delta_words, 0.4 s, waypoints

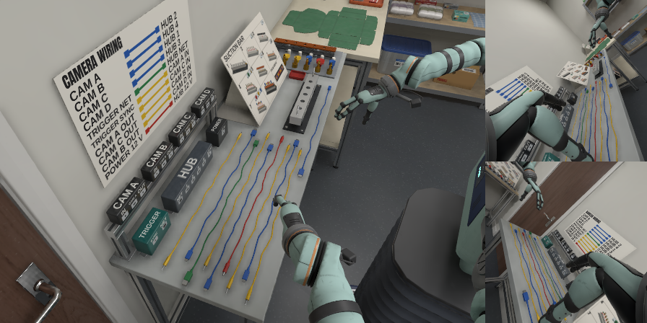R 325 611 766, -36 93 -8, -90 -37 -21, 81, tips 13 -10 103, 18 89 104, 3 90 105. L 96 613 401, -8 93 37, 21 38 -90, 81, tips 13 10 103, 18 -89 104, 3 -89 105. Base. Camera 829, 0 72 70, 100 0 0

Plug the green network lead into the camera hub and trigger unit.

R right 0t500500500i500500500m500500500 L right 0 close 20i496500500m502553460
